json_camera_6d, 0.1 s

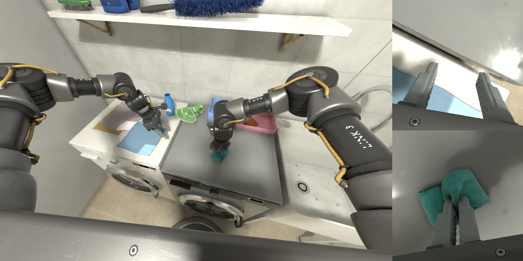R 126 98 699, 10 49 86, 67 -67 31, 6. L -176 2 695, 34 61 72, 0 77 -64, 50. Base. Head 5 50. Camera 956, 0 -64 -77
{"right": {"position": [0.126, 0.098, 0.699], "rotation": [-0.733, -0.552, 0.399, 0.673, -0.673, 0.305], "gripper": 0.006}, "left": {"position": [-0.176, 0.002, 0.695], "rotation": [0.940, -0.217, -0.264, -0.004, 0.766, -0.643], "gripper": 0.050}, "base": [0.000, 0.000, 0.000], "head": [0.089, 0.871]}

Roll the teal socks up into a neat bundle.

{"right": {"position": [0.129, 0.109, 0.692], "rotation": [-0.739, -0.590, 0.325, 0.665, -0.716, 0.214], "gripper": 0.007}, "left": {"position": [-0.176, 0.004, 0.696], "rotation": [0.940, -0.217, -0.263, -0.004, 0.765, -0.644], "gripper": 0.050}, "base": [0.000, 0.000, 0.000], "head": [0.089, 0.871]}
